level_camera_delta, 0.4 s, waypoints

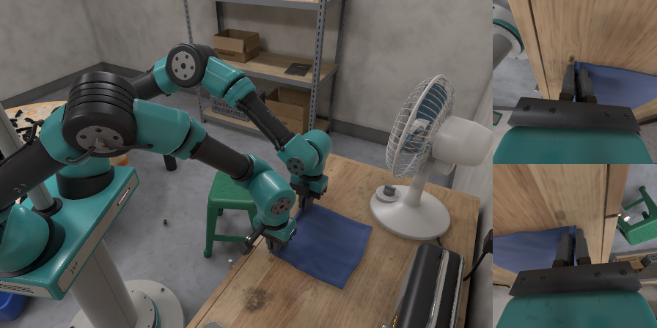R 47 689 558, 5 99 9, -82 -1 57, 8. L 147 689 705, -5 100 -8, 82 -1 -57, 7. Camera 1525, -3 60 80, 100 4 0

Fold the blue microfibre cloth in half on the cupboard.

R474468518500500500498 L474469519500500500499
